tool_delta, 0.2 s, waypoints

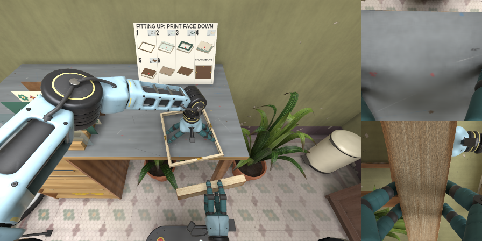R 109 560 150, 1 0 100, 0 -100 0, 47, tips 18 -32 131, 19 32 131, -19 32 131, -19 -32 131. L 36 559 350, -1 100 0, -100 -1 0, 112, tips 19 83 123, 19 -95 112, -19 -88 118, -19 92 115. Base. Head 0 51. Camera 1428, 0 78 62, 100 0 0

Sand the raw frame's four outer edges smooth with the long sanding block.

R500500486501500500486t500522494i501466487m501465487r501534488 L500500494500500501500t499515483i500491485m500470454r500526458 B500500500 E499499
